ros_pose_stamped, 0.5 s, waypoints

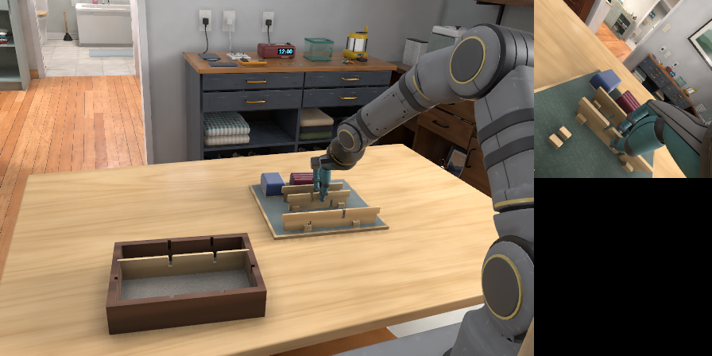R 605 -28 43, 0 0 -100, 100 -9 0, 2, tips 13 30 105, 18 45 106, 3 45 105. Base. Camera -178 414 503, 84 -33 -43, -34 -94 6
pose: {position: {x: 0.6046, y: -0.0275, z: 0.0427}, orientation: {x: 0.737, y: 0.675, z: 0.000, w: 0.001}}
gripper: {position: 0.0019}
thumb: {thumb_x: 0.0126, thumb_y: 0.0304, thumb_z: 0.1048}
index: {index_x: 0.0177, index_y: 0.0446, index_z: 0.1057}
middle: {middle_x: 0.0029, middle_y: 0.0451, middle_z: 0.1054}
base: {forward: 0.0000, left: 0.0000, turn_left: 0.000}

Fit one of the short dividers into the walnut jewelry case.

pose: {position: {x: 0.6049, y: -0.0278, z: 0.0891}, orientation: {x: 0.738, y: 0.675, z: 0.000, w: 0.001}}
gripper: {position: 0.0000}
thumb: {thumb_x: 0.0145, thumb_y: 0.0465, thumb_z: 0.0990}
index: {index_x: 0.0169, index_y: 0.0321, index_z: 0.1013}
middle: {middle_x: 0.0040, middle_y: 0.0420, middle_z: 0.1034}
